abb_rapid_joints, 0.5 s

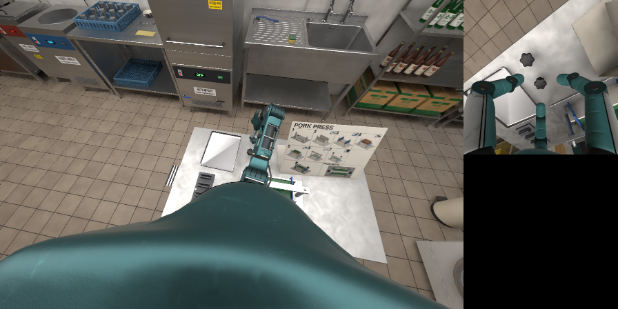R joints 9 31 82 22 -80 147, 597 -46 136, 0 -1 -100, -89 -45 1, 64, tips 0 -41 152, 34 20 152, -35 20 152. Torso joints 784. Base. Camera 94 11 811, 47 8 -88, 17 -99 0
MoveAbsJ [9.4,31.3,82.3,22.0,-80.3,146.8], vmax, fine, tool0;
g_MoveTo 64.2;
Set_thumb [0.0,-40.7,152.2];
Set_index [34.5,19.9,151.9];
Set_middle [-35.3,20.4,151.9];
Set_torso [783.9];
Set_base [0.0,0.0,0.0];

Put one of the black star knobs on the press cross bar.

MoveAbsJ [7.7,37.7,58.3,25.6,-64.7,137.7], vmax, fine, tool0;
Set_index [34.7,20.4,151.9];
Set_middle [-35.3,20.2,152.0];
